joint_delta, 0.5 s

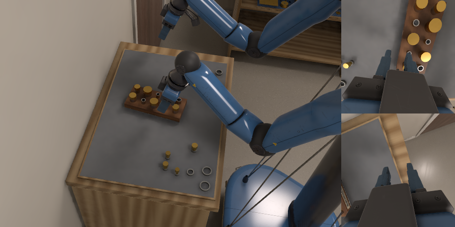R joints 16 25 97 3 -102 -6, 611 -358 114, 33 -5 -94, -16 -99 0, 40. L joints -27 21 101 -5 -105 16, 551 -2 99, 29 -5 -95, -16 -99 0, 33. Torso joints 697. Base. Camera 435 811 1070, 7 -62 -78, -99 -16 4

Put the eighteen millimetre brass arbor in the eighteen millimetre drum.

L541341721506443457500 B500500500
